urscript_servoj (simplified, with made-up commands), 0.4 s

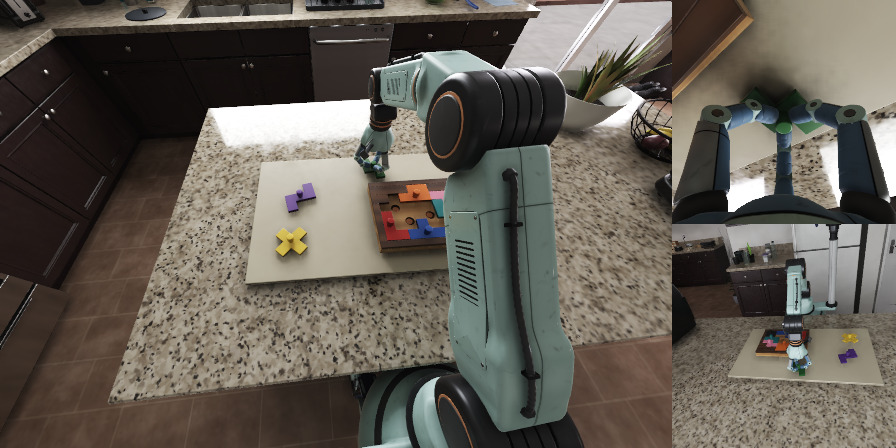R joints -2 36 71 -1 63 -22, 588 21 27, 0 0 -100, 91 41 0, 14, tips 0 -15 133, 13 7 133, -13 8 133. Torso joints 235. Base. Camera 44 202 554, 54 -6 -84, -11 -99 0
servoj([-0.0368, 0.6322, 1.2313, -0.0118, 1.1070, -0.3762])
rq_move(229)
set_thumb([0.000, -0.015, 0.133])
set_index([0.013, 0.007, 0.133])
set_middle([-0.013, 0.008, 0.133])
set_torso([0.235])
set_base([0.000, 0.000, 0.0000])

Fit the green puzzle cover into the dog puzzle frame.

servoj([-0.0367, 0.6267, 1.2206, -0.0117, 1.1232, -0.3766])
rq_move(255)
set_thumb([0.000, -0.007, 0.126])
set_index([0.000, 0.000, 0.123])
set_middle([-0.001, 0.000, 0.123])
set_base([0.000, 0.000, 0.0002])
